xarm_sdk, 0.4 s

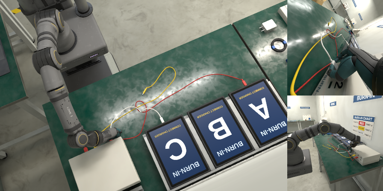R 589 54 821, 16 7 -98, -9 99 6, 6, tips 18 26 90, 15 51 92, 5 38 53. Base. Camera 903 149 2081, -33 7 -94, 40 91 -7
arm.set_servo_cartesian([589.3, 54.4, 820.6, 176.8, 9.5, -175.6])
arm.set_gripper_position(64)
arm.move_thumb(18.1, 25.9, 90.1)
arm.move_index(14.9, 51.4, 91.7)
arm.move_middle(5.3, 37.7, 52.9)
base.move(0.0, 0.0, 0.0)

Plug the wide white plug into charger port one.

arm.set_servo_cartesian([588.6, 54.5, 820.4, 176.8, 9.4, -175.6])
arm.set_gripper_position(151)
arm.move_thumb(15.2, 20.8, 91.0)
arm.move_index(13.9, 57.2, 91.7)
arm.move_middle(5.3, 37.2, 58.0)
base.move(-0.3, -0.2, 0.0)
